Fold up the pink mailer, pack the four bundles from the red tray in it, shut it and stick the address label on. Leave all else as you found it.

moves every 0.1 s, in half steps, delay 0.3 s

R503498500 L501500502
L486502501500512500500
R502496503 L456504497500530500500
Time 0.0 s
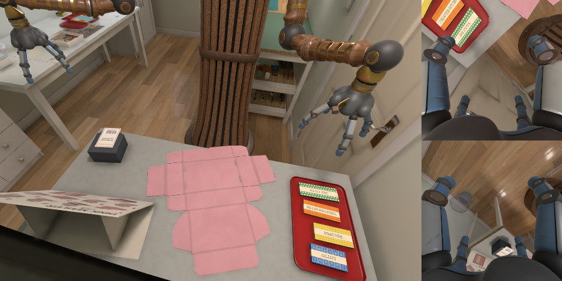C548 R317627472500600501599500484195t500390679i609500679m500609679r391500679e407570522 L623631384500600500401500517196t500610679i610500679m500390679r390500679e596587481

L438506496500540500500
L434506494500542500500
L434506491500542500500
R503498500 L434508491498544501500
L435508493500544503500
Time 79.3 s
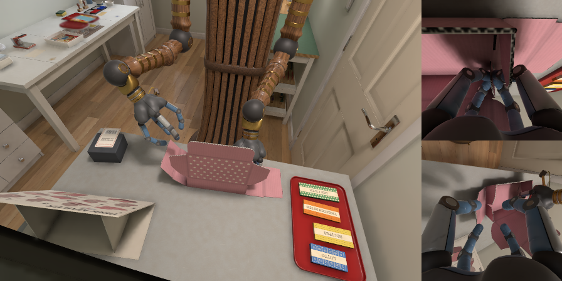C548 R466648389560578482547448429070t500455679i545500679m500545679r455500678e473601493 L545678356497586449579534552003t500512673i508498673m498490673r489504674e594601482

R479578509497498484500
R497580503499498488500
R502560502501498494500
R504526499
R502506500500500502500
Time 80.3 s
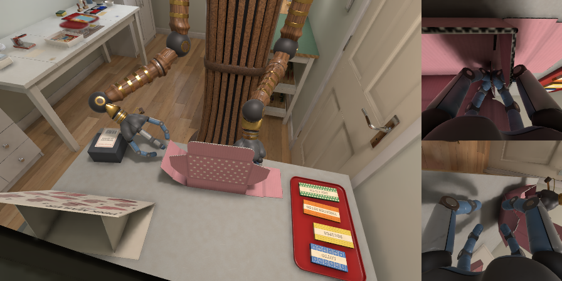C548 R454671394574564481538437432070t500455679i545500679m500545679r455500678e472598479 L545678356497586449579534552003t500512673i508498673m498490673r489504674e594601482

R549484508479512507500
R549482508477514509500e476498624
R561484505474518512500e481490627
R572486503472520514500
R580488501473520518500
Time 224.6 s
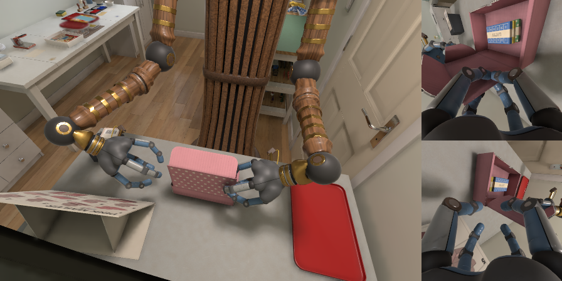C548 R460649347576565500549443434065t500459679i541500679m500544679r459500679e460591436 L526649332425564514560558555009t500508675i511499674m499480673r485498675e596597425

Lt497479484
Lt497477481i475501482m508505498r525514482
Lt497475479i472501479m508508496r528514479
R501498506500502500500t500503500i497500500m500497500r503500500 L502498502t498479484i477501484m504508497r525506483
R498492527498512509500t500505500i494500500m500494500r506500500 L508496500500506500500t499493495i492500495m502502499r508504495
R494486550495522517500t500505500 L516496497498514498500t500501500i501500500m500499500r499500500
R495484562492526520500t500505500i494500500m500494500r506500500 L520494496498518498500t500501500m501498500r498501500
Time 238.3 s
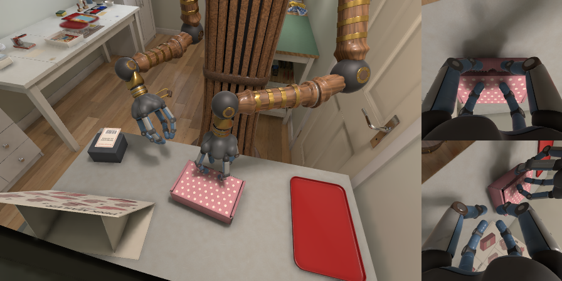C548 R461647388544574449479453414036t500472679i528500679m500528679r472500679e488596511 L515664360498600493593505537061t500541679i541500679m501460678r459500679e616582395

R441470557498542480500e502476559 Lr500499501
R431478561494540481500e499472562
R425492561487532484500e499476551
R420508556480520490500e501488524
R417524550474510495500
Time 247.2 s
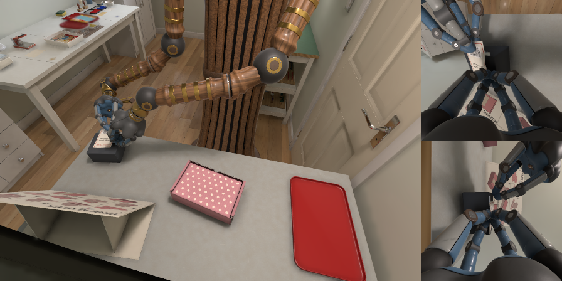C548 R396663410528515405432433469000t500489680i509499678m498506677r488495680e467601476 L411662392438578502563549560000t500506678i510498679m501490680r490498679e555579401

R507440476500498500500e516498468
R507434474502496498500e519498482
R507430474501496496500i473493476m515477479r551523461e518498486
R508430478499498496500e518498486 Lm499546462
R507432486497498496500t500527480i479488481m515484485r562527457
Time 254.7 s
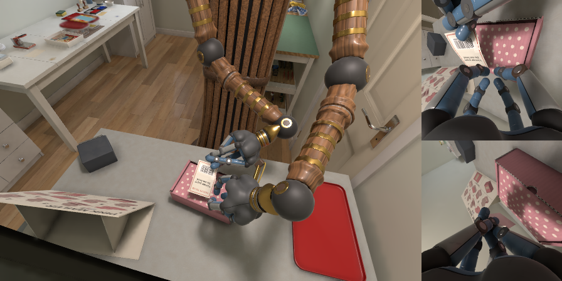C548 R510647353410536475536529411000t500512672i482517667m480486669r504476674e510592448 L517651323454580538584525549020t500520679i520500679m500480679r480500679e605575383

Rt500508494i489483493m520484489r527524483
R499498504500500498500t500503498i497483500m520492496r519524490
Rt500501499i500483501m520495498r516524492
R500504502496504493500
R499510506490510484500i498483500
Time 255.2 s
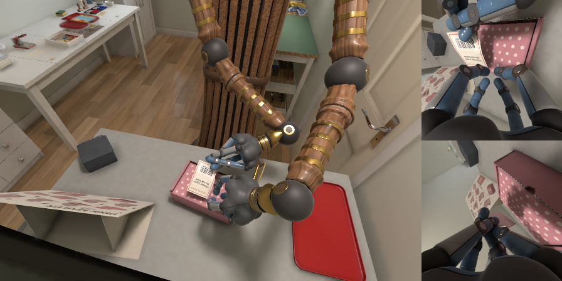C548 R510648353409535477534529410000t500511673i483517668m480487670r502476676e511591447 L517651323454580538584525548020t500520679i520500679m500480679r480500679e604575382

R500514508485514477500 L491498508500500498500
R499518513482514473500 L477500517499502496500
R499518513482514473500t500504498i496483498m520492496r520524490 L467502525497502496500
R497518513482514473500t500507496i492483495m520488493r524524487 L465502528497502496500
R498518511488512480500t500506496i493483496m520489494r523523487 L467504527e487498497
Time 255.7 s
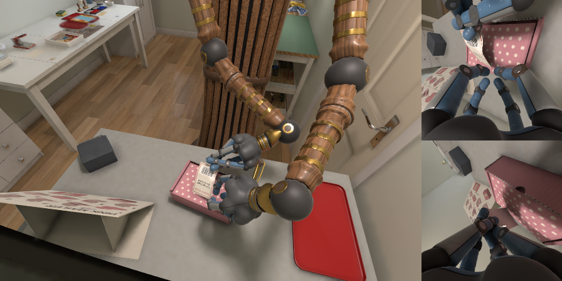C548 R511651354414547481529514405000t500510673i484517668m480487670r501476676e509592449 L515652324455581538584524548020t500520679i520500679m500480679r480500679e604575383

R500518508494506489500t500509494i492483495m519487492r525523485 L469506527500502498500
R501518506t500508494i493483496m519488493r524523486 L470506525
R502518508t500504497i498483500m519493496r518523491 L470506525
R502512508m519493497 L470508523
R499504506t500503498 L472508522
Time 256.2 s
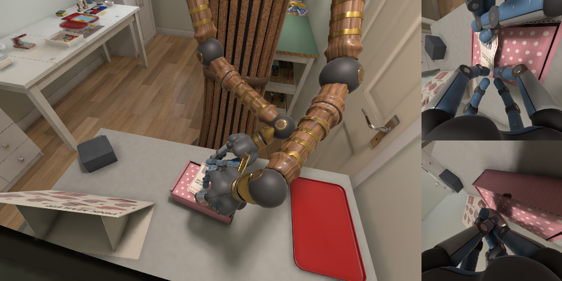C548 R511657356420558483522501403000t500509674i483517668m481488671r502477676e507594451 L506653331457582538586523546020t500520679i520500679m500480679r480500679e600576384

L477506519
hold
hold
hold
hold
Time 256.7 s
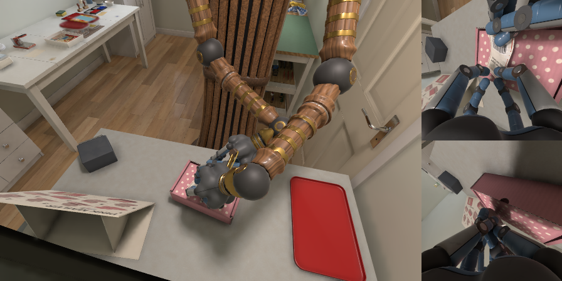C548 R511659357420558482522501403000t500509674i483517668m480488671r500477677e507594451 L500655335457582538586523546020t500520679i520500679m500480679r480500679e597577385

R498494502503490504500
R496488503506480507500
R495488505508476509500
R495492507508474509500
R497500505508474509500
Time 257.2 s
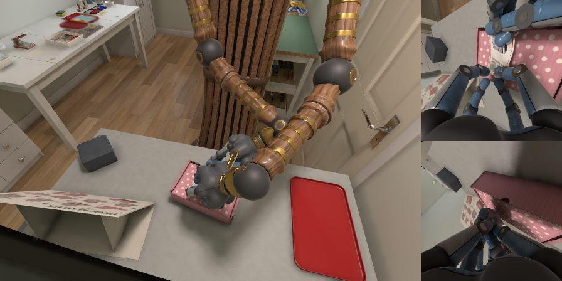C548 R512658357420556478530504405000t500509674i483517668m480488671r500477677e505595453 L501655335457582538585523547020t500520679i520500679m500480679r480500679e598577385

R495508503508478507500
R496506503505486505500
hold
hold
hold
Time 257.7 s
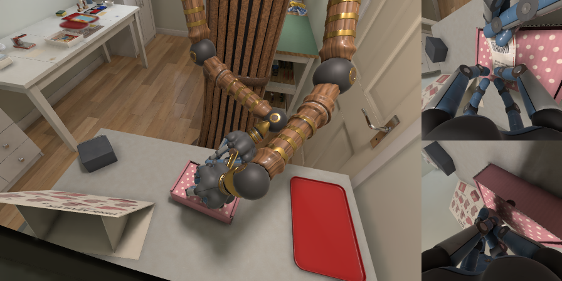C548 R511658357423553466548514413000t500509674i483517668m480488671r500477677e499597459 L500655335457582538585523546020t500520679i520500679m500480679r480500679e598577385

R498500502498506498500
R498500502498512498500 L499500504
R498500502500514500500 L495508507
R500500502500514500500 L493518508
R500500502 L493522508
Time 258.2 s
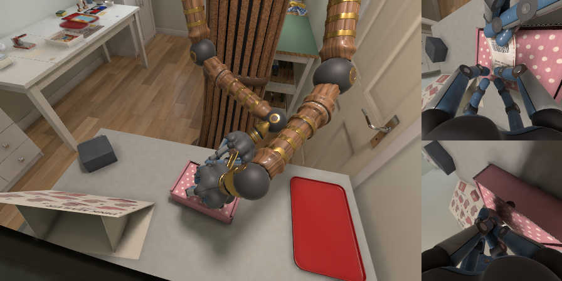C548 R511658357421553468544513411000t500509674i483517668m480488671r500477677e500597457 L500656335457582538585523546020t500520679i520500679m500480679r480500679e598577385

L493520508
L495518507
L499518504
L498518502
L498518502
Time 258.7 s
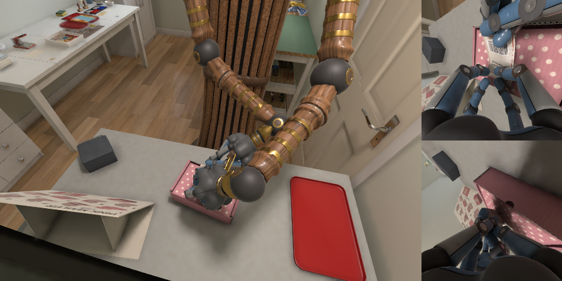C548 R511659357419553473539513409000t500509674i483517668m480488671r500477677e503595455 L499661336457582538586523546020t500520679i520500679m500480679r480500679e595578386

Rt500506495i494483497m520488493r523523487 L499514504
R500496502500500500500t500509493i490483493m520484489r528523483 Lr493501504
Rt500512491i486483490m520480486r532523479 Lt500503502r491501505
Rt500514489i483483486m520477482r535523475 Lt500504502r490501505
Rt500515488i482486485m517476481r536521473 Lr489502506
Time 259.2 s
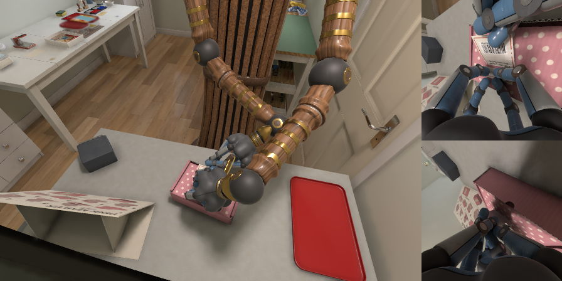C548 R510659357419553474539513409000t500510674i483517668m480487670r501477676e503595455 L499663336457582538585523547018t500517677i520500679m500480679r486499675e594578385

R503496504t500504496i492486494m517486490r525521483 Lt500505503r488502507
R506494507t500482505i516489507m517511503r500521497 Lr486502507
R506492509t500467506i540486513m515536511r475517505 Lt500505503r485502507
R508490509t500467505i537488513m518537510r478523505 Lt500506503r484502507
R510490510t500467505i535484510m515532510r480525505 Lr484501507
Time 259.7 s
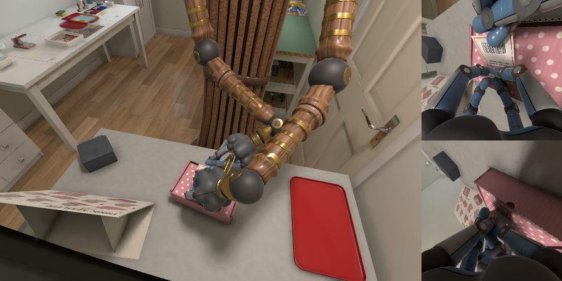C548 R510659358419553474538514409000t500511672i482517665m480486669r504475673e503595455 L499663336457582538586523547018t500518678i520500679m500480679r486500676e594578385

R506494509t500483505i527487505m510524507r493512500 Lt500506503r483501507
R504494507t500496503i517491502m506516505r495504501 Lt500506503r482502508
R508492509t500504499i503495501m507512503r498502500 Lr481502508
R513490512t500503498i494499500m507510503 Lr480502508
R517490515m507508502 Lr479502508
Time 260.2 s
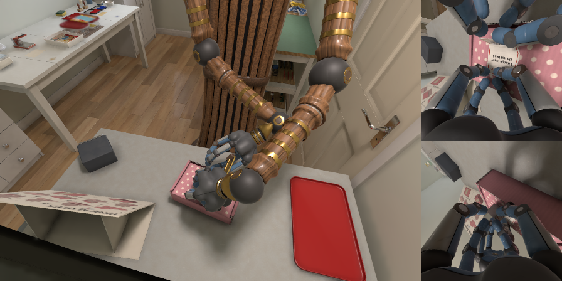C548 R511657360419553474538513409029t500473680i530501679m496521678r477499679e503596456 L499663336457582538586523546019t500519679i520500679m500480679r485500677e594577385

R518488517m507505501 L497514507r479501508
R513486522i498501500m507499499 Lr478500508
R513480532m507494497 Lr478499508
R511474545i499500500m506491496 Lr477499508
R498476549m497493498 Lt500503501r476499508
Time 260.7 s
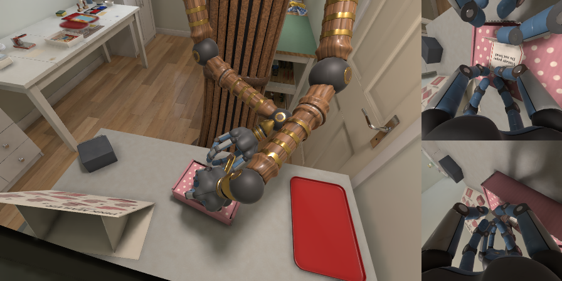C548 R513656364419553475537514408040t500476678i525500679m500535682r477500679e501596458 L500663336458582538586522547022t500521680i520500679m500480679r483502678e594577385

R495478546m495495499
R496488527 Lr475499509
R496496509
Lt500502501r474498509
Lr473497510
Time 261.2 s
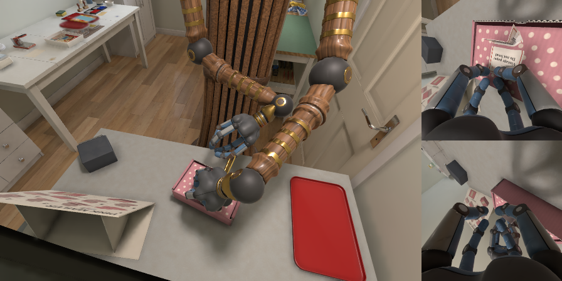C548 R515650375420553473539513409029t500476678i524500679m501524678r477500679e495599464 L500663336458582538586523547021t500521679i520500679m500480679r483501677e594577385

Lr472497510
hold
Lr471497510
R496500501 Lt500501501r470497511
Lr469496511
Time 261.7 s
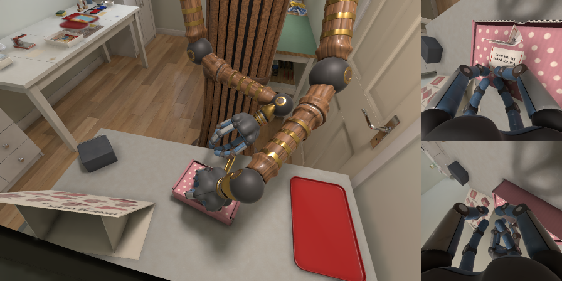C548 R514650375419553473539513409029t500476678i524500679m500524678r477500679e495599464 L500663336458582538585523547021t500521679i520500679m500480679r483501677e594577385

hold
Lr468496511
Lr467496511
R496496501494504489500t500498500i502500500m500502500r498500500 L497504505
R490488500479510470500 L498482502t500501500r466495511
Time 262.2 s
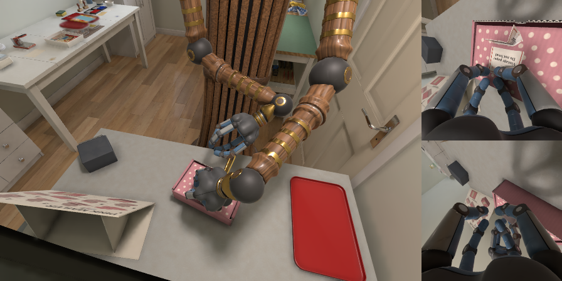C548 R514650375419553473539513409029t500476678i524500679m500524678r477500679e495599464 L500663336458582538586523547021t500520679i520500679m500480679r483501677e594577385

R484484499469514458500 L513470503499500504500t500499499r466495511
R482484500466516454500 L538472506498500509500r474498507e546516523
R486484501468518454500 L564482513499502513500r485501504
R488484501470518453500 L581490516499502516500t500499500r496502501
R487486499472522453500 L588496518500502518500r506503499
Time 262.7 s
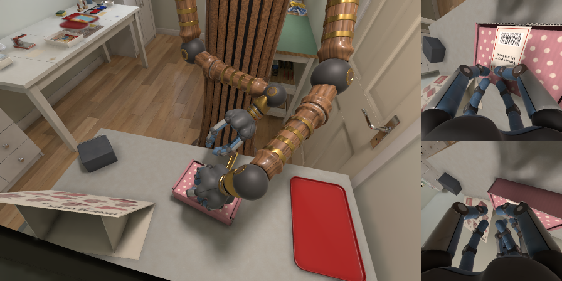C548 R512648373434568469529485406032t500474679i526500679m500526678r475500679e485600470 L503658336455582537585526546021t500521679i520500679m500480679r459494687e600580389

R487488495474524454500 L590498518499502516500r518504495
R486492491478528455500 L573506515499502513500r523504492
R485496487484532454500 L541520510500502508500r519502493
R488498482491536455500 L515530505r511501495
R489502478499538457500 L504532501e503492483
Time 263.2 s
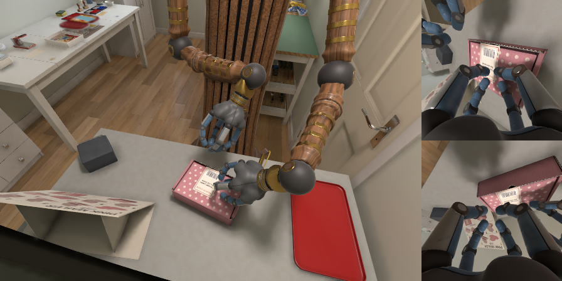C548 R510644372460583461494455411032t500474679i526500679m500526678r475500679e472601479 L525657340444575535580539545020t500520679i520500679m500480679r469499684e613589406

R493504475505538458500 L502522500e503492485
R492504473509540457500 L502508502e498496492
R492504473512540459500 Le497500496
R490504473512540459500 L499500504
R488504474512540459500 Lr497502502
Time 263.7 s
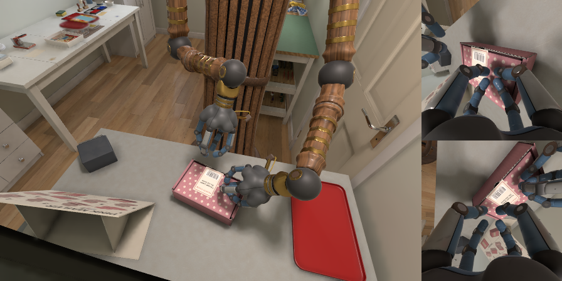C548 R509645365484595472446468422032t500474679i526500679m500526678r475500679e474601476 L527663340443574536580540544020t500520679i520500679m500480679r482499678e613588405

R488506474514540458500
R491508475514540458500
R489512478512540459500 Lr496502502
R492520479509534467500
R495530485504520481500 Lr495503502
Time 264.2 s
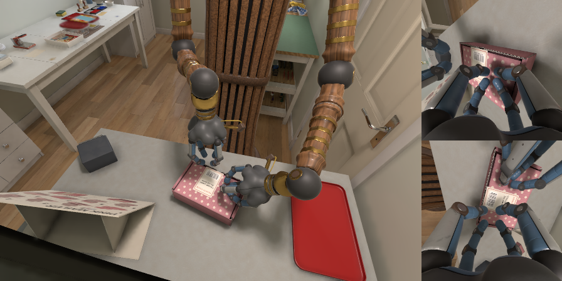C548 R507647358514598485414505449032t500474679i526500679m500526678r475500679e478601469 L527663340443574536580540544020t500520679i520500679m500480679r482499678e613588405

R500528492500508490500
R500514500499502496500 Lr495503503
Lr494503503
hold
hold
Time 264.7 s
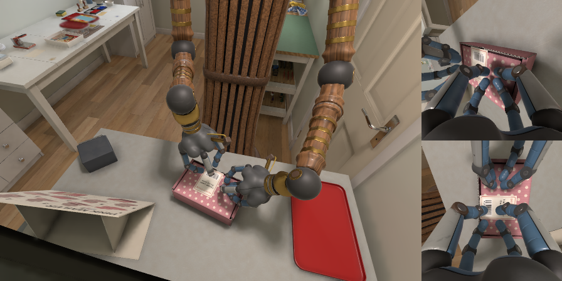C548 R507653354529595487409523465032t500474679i526500679m500526678r475500679e478600467 L527663340443574536580540544020t500520679i520500679m500480679r482499678e613588405

Lr494503503
Lr493504503
R502500502
hold
R500498502 Lr492504503
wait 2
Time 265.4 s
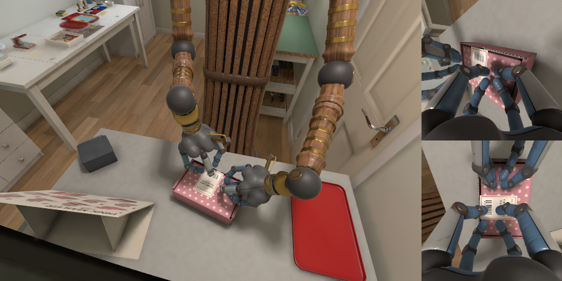C548 R507653354529595486409522465032t500474679i526500679m500526678r475500679e478600467 L527663340443574536580540544020t500520679i520500679m500480679r482500678e613588405

R509512492504502507500
R519524482507502513500 Lr491504504
R524528477507502515500 L500502502
R518528480507502515500
R512524487504500511500
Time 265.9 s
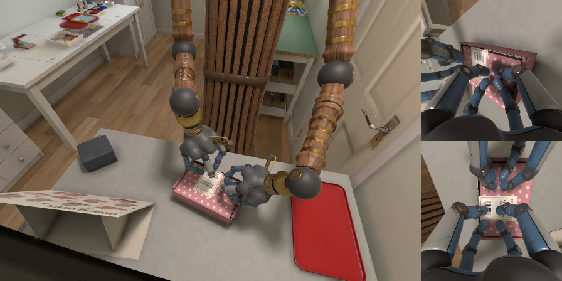C548 R509656352524596489408519466032t500474679i526500679m500526678r475500679e481600463 L527663340443574536580540544020t500520679i520500679m500480679r481500678e613588405

R505520495501500506500
R502518502 Lr490504504
R500514502
R498508498 Lr490504504
R493502495e511498492
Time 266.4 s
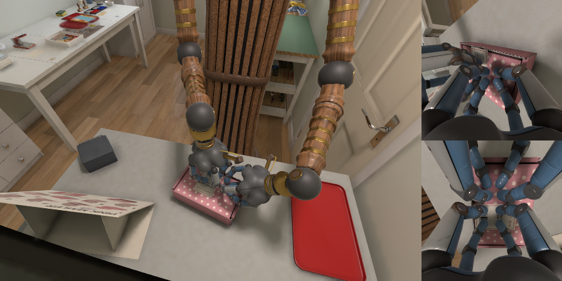C548 R512663348516598492406513467032t500474679i526500679m500526678r475500679e485599457 L527663340443574536580540544020t500520679i520500679m500480679r481500678e613588405

R492500493m500501501 Lr490504504
R494500493
R490500492
R490500492m500502502
R490500492
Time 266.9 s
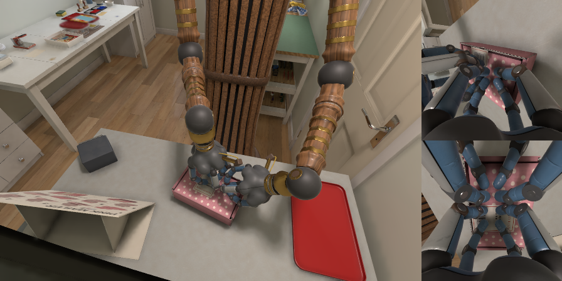C548 R511664347516598492406513467031t500474678i526500679m500524678r475500679e487599456 L527663340443574536580540544020t500520679i520500679m500480679r481500678e613588405

R492500493m500503502 Lr489504505
R495500497
Rm501505502r499501501 Lr489505505
hold
Rm501506502
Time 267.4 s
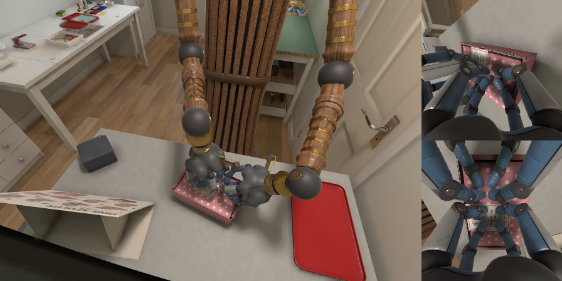C548 R509664345516598492406513467030t500474678i526500679m499523678r475500678e487598454 L527663340443574536580540544020t500520679i520500679m500480679r481500679e613588405

Rm501506502 Lr488505504
R498506502
R498510500
R496510499m501506503
R495508495r498502501
R492508491m500507504
R490510492m501508504r497503501
R490510492m501509504 Lr489505505
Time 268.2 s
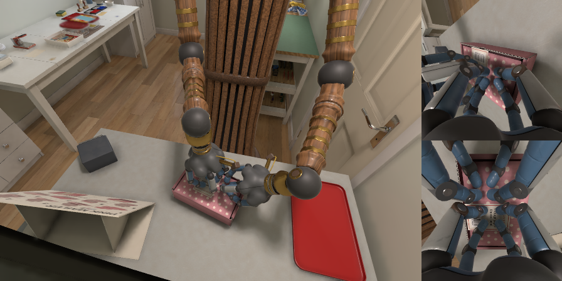C548 R509664344516598492406512467030t500474678i526500679m500524678r475498678e488598453 L527662340443574536580540544020t500520679i520500679m500480679r480500679e613588405

R490508492m502511505
Rm502512505r496505502
R496508499m502513505
Rm502514506
Rm502514506r496505503
